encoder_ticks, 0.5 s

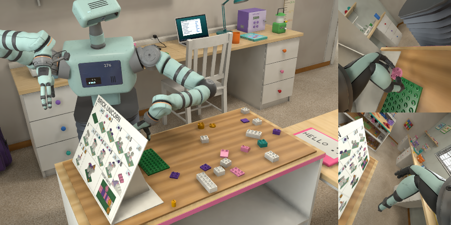R joints 134 74 -94 116 -119 86 -132, 516 -153 332, 3 0 -100, 100 0 3, 81, tips 13 -10 103, 18 89 104, 3 89 105. L joints 49 60 -39 117 120 -83 -22, 410 142 62, -1 -2 -100, 16 99 -2, 16, tips 14 -19 91, 14 -59 93, 5 -37 55. Torso joints 172. Base. Camera 1622 111 797, -89 12 -45, 15 99 -4
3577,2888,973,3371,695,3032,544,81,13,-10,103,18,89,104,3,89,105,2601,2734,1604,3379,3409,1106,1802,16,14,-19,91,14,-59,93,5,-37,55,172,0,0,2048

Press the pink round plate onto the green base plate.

3578,2889,973,3373,695,3033,544,81,13,-10,103,18,89,104,3,89,105,2643,2708,1595,3148,3586,940,1543,1,14,-23,89,15,-52,90,5,-38,54,172,0,0,2048
